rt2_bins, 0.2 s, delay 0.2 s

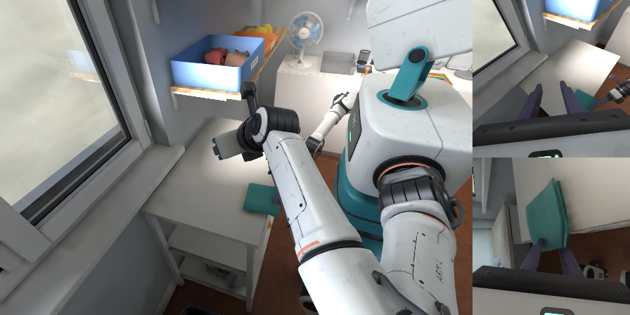R 311 -28 789, 32 70 -64, -26 -59 -77, 40. L 447 142 1162, 55 -49 -67, -67 -75 0, 44. Base. Camera 254 578 1545, 27 -70 -66, -94 -34 -2

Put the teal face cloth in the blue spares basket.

0 127 125 129 128 128 128 215 128 128 128 128 128 128 167 128 128 128
